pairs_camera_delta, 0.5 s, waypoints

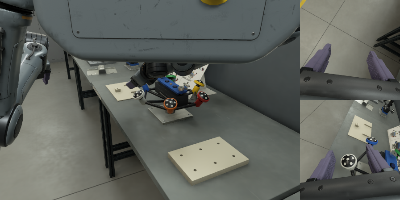R -56 -85 921, -40 13 91, 61 -70 37, 70. L -463 -67 911, -40 57 71, 71 -30 64, 82. Base. Camera 531, 0 -90 -43

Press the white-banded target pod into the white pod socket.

R: position x=-5 y=-35 z=-36 grip=+24 | L: position x=+0 y=+0 z=+0 grip=+12 | base forward=+0 left=+0 turn_left=+0.0
